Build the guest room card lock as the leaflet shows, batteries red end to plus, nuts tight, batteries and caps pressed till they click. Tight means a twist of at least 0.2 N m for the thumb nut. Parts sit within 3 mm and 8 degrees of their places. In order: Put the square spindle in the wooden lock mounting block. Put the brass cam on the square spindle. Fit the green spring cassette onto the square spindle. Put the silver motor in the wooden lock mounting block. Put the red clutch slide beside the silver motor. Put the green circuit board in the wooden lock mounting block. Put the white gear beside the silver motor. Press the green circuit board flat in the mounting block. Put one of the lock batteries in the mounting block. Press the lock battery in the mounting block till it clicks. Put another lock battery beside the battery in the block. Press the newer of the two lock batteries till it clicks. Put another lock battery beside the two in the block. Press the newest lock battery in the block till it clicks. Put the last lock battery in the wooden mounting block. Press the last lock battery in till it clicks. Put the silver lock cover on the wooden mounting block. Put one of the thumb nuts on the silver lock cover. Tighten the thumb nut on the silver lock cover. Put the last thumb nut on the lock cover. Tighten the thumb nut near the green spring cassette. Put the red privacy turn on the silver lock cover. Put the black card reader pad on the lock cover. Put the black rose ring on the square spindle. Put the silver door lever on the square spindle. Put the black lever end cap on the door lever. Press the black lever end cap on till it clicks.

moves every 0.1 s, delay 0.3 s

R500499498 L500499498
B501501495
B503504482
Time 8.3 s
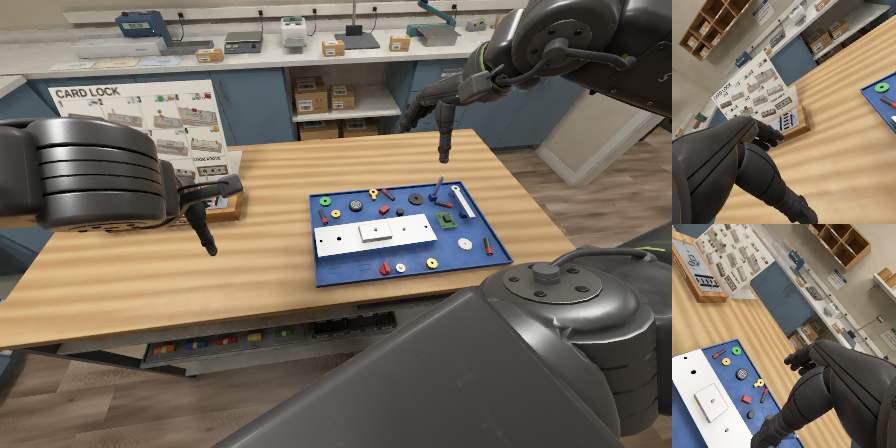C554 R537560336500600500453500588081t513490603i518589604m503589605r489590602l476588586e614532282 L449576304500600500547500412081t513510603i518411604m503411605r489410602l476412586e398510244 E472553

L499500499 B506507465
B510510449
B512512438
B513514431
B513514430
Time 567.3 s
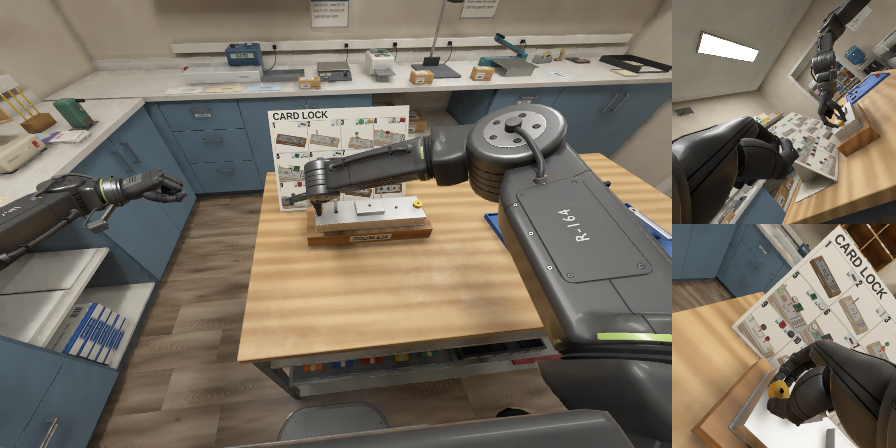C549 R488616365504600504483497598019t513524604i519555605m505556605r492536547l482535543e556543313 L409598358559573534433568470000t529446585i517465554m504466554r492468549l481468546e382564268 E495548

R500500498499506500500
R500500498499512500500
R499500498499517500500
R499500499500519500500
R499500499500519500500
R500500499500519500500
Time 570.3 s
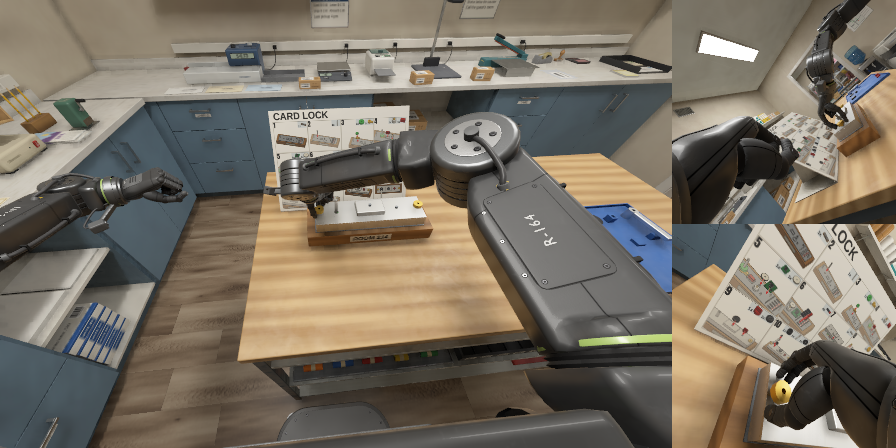C549 R487617365505600501527497596034t512516605i520562605m505563606r492534553l481533547e545546313 L409598358559573534433568470000t529446585i517465554m504466554r492468549l481468546e382564268 E495548

R504498500499494503500
R505498500498489506500
R506497500498489506500
R504498499
hold
hold
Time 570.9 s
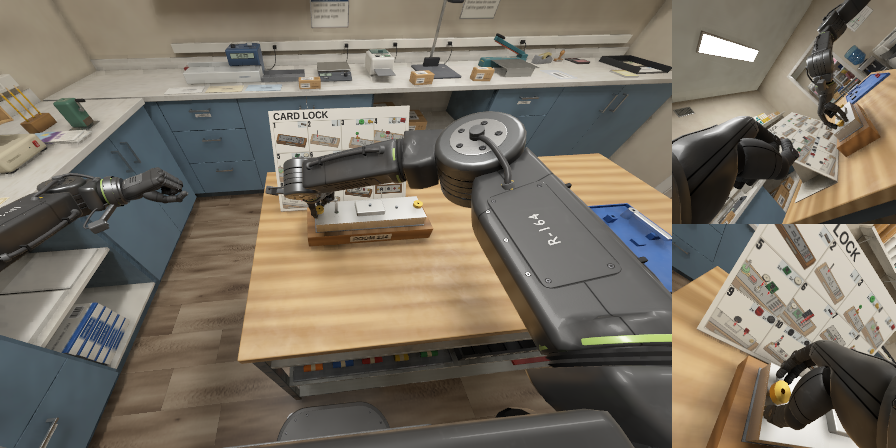C549 R488617365504600501524498597034t512516605i520562605m505563605r492534555l482533550e548546313 L409598358559573534433568470000t529446585i517465554m504466554r492468549l481468546e382564268 E495548

hold
hold
hold
hold
R502500500
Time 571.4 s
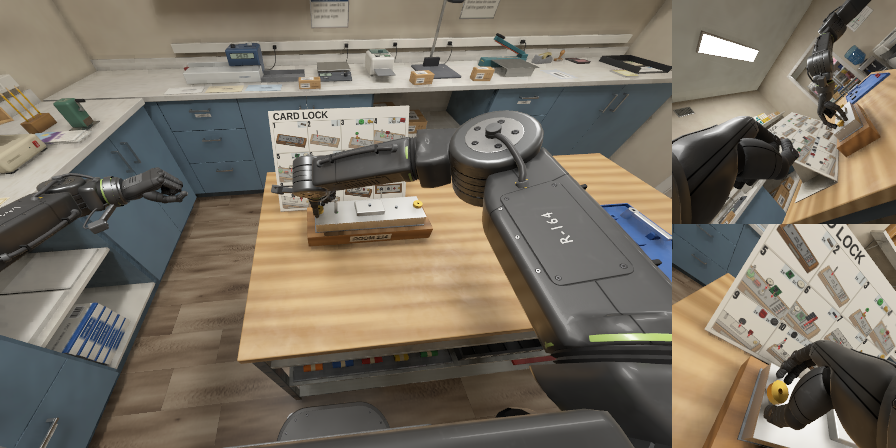C549 R488616365500600499517501599034t512516605i520562605m505563605r492534555l482533550e551545314 L409598358559573534433568470000t529446585i517465554m504466554r492468549l481468546e382564268 E495548

hold
hold
hold
hold
R501499499500490500500
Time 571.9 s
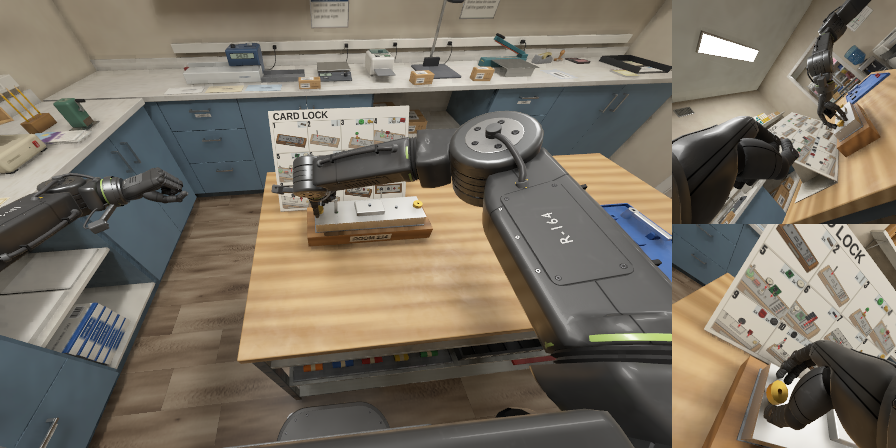C549 R489616365499600499517501599034t512516605i520562605m505563605r492534555l482533550e551546314 L409598358559573534433568470000t529446585i517465554m504466554r492468549l481468546e382564268 E495548

R501499499500478500500
R501499499500463501500e526499499
R502499499500453501500e531499498
R502499499500447501500e530501498
R502499498500445501500
R502499499500444502500
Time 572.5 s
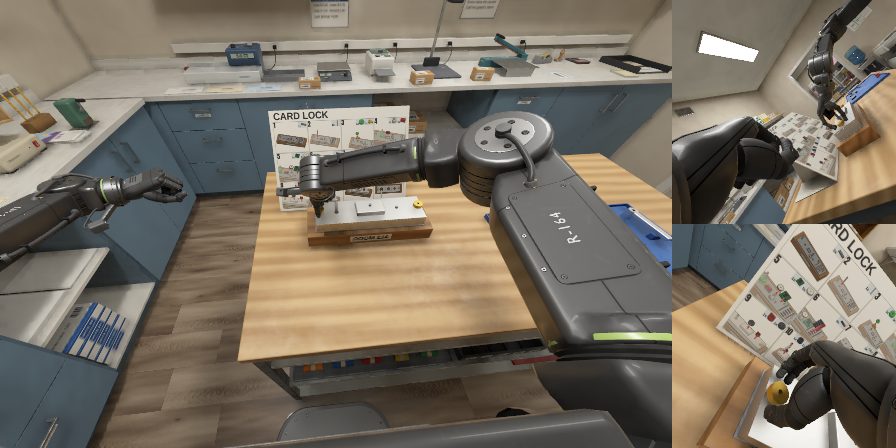C549 R489616365500600499498501600034t512516605i520562605m505563605r492534555l482533550e555545314 L409598358559573534433568470000t529446585i517465554m504466554r492468549l481468546e382564268 E495548

R502499499501444502500
R502498500501444502500
R502498500501443502500
R502499500500443502500
R501499499499444503500
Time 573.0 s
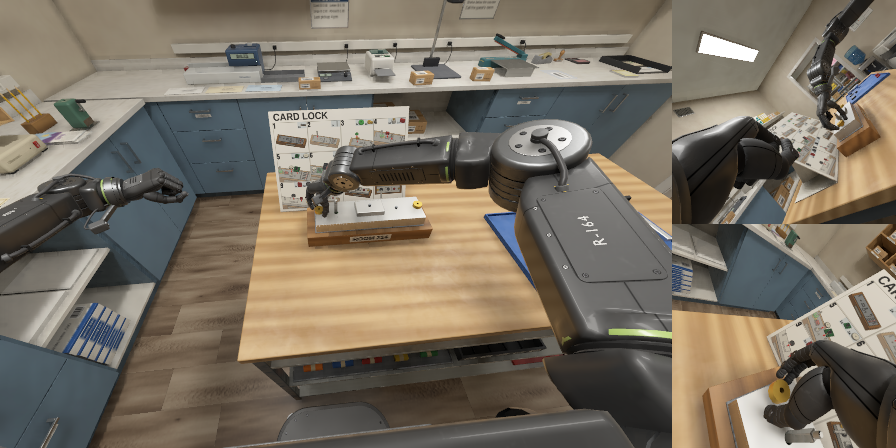C549 R489617365501600498430502571034t512516605i519562605m505563605r492534555l482533550e566548313 L409598358559573534433568470000t529446585i517465554m504466554r492468549l481468546e382565268 E495548

R500499498500453503500
R499499497500465502500
R500499497500479501500
hold
hold
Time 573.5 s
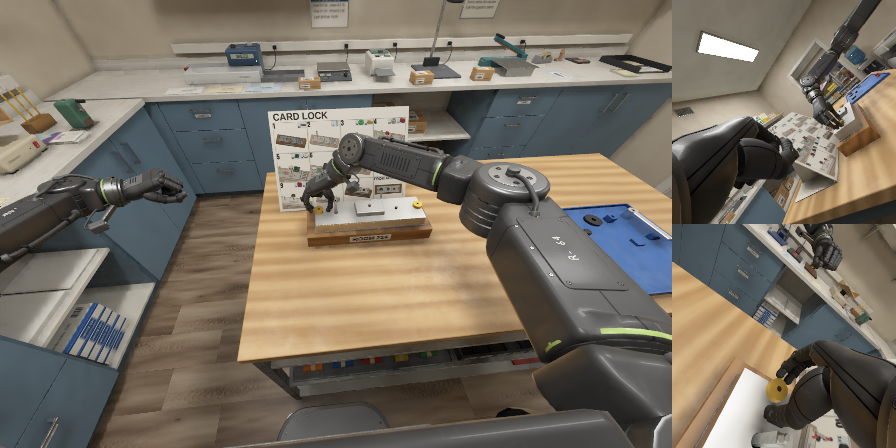C549 R489617366501600498400501502034t512516605i519562605m505563605r492534555l482533550e561563313 L409598358559573534433568470000t529446585i517465554m504466554r492468549l481468546e382565268 E495548

hold
hold
hold
hold
hold
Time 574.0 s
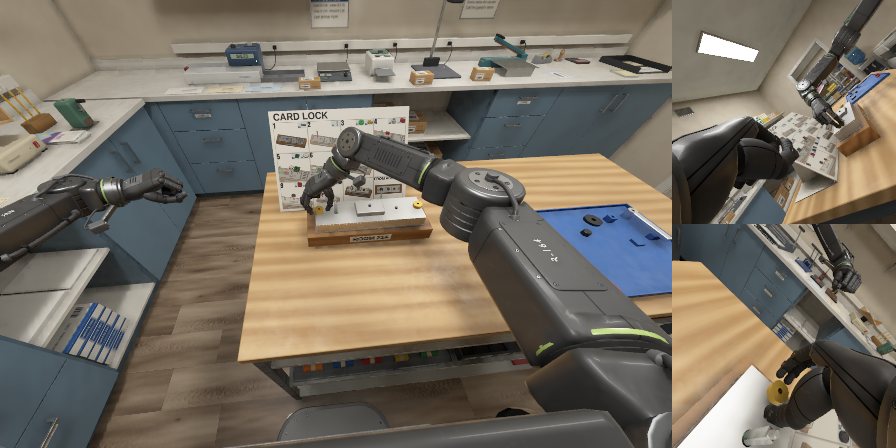C549 R489617365500600498401500484034t512516605i519562605m505563605r492534555l482533550e556565313 L409598358559573534433568470000t529446585i517465554m504466554r492468549l481468546e382564268 E495548

hold
R501499498
hold
hold
R501499499
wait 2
Rt500505500i500495500m500495500
R501499498
Rt500505500i500494500m500495500
Rt500504500i500494500m500494500
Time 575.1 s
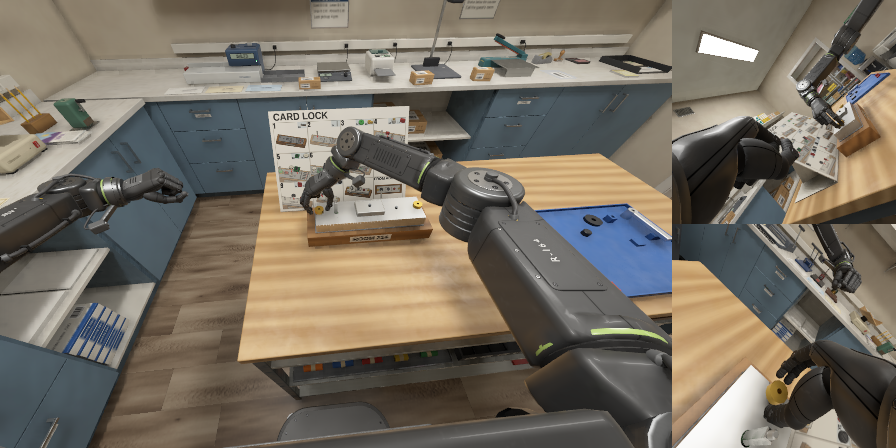C549 R489617365500600498401500484034t512516605i520562606m505563605r492534555l482533550e555565313 L409598358559573534433568470000t529446585i517465554m504466554r492468549l481468546e382565268 E495548

Rt500499500i500494500m500494500
Rt500499500m500494500
Rt501503499i500497499m500499499
R502498499t501510498i500496498m500498498r500500499
R502498499500505500500t502516496i499494498m500496497r500500497l500500498
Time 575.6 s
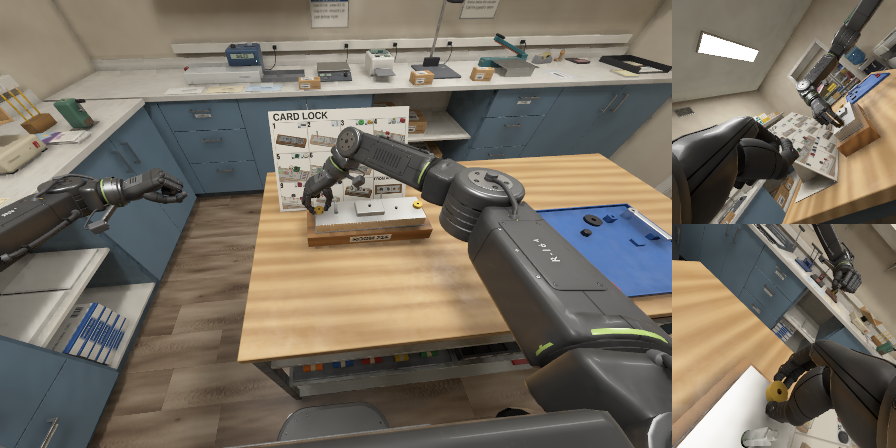C549 R488617365500600498401500484022t512520605i520554606m505554606r492534555l482533550e555565313 L409598358559573534433568470000t529446585i517465554m504466554r492468549l481468546e382565268 E495548

R502498499501513500500t501516496i499493498m500494498e512495501
R501498498501523500500e522491500
R501498498501533500500i499492498r500500498l500500498e528486499
R501498498500540500500t502514497r500500498e526481498
R501499499500543501500r500500498l501500498e521474498
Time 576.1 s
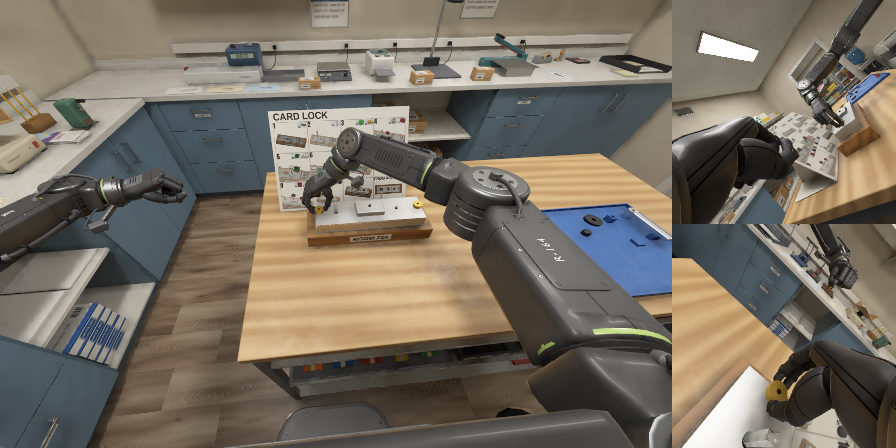C549 R488616365500600499400500492019t512522604i520554606m505554605r492534553l482533548e557564313 L409598358559573534433568470000t529446585i517465554m504466554r492468549l481468546e382564268 E495548

R501498499500544501500
R501499498500545501500t503514496r500500498l500501498
R501498498500545501500
R500498498500545501500
R500498498500545501500t504514496r500501498l500501499
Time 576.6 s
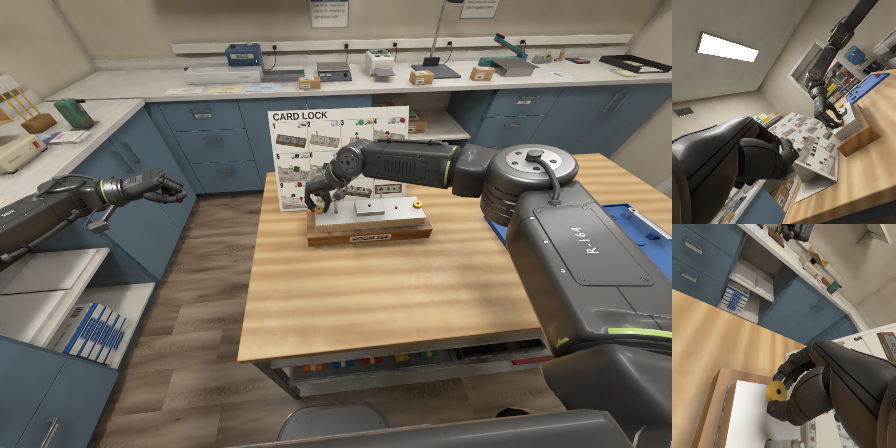C549 R488616366500600499411501546019t511522605i521553606m506554605r492534550l483533546e567555313 L409598358559573534433568470000t529446585i517465554m504466554r492468549l481468546e382564268 E495548

R500498498500545500500
R500498499500546500500e473491502
R499498498500546500500e472500503
R499498498500546499500t505514496r499501499l500500499e472508503
R499498498500546499500e469513503
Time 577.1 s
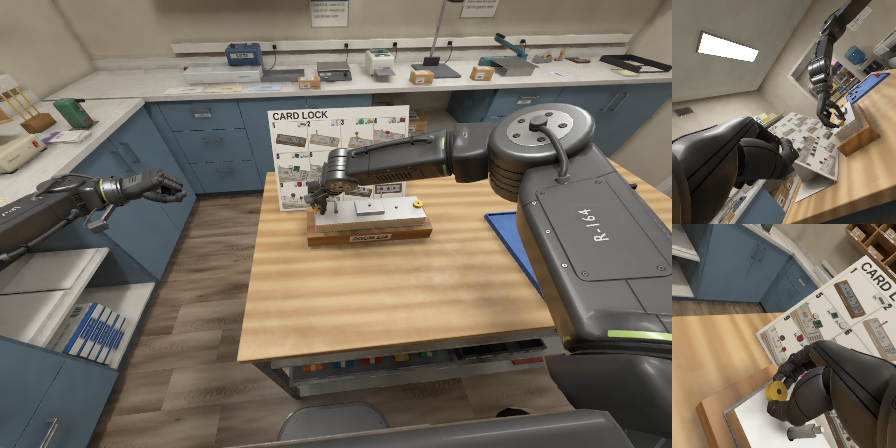C549 R488616365499600499455501589019t511522604i520554606m505554605r492535548l482535544e563543312 L409598357559573534433568470000t529446585i517465554m504466554r492468549l481468546e382564268 E495548

R500498498500541499500e469510501
R500498497500533499500e471504500
R499498497500522499500e477500499
R499498497500512500500e485498499
R499498498
